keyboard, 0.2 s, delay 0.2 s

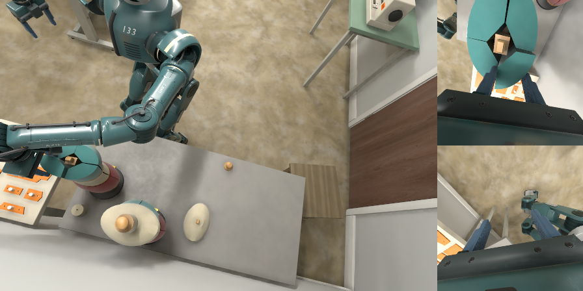R -583 787 750, 0 100 0, 56 0 83, 79. L -399 721 182, 2 100 1, -16 2 -99, 48. Base. Camera 1835, 14 93 34, 99 -15 0

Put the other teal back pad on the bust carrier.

L> f2 x11
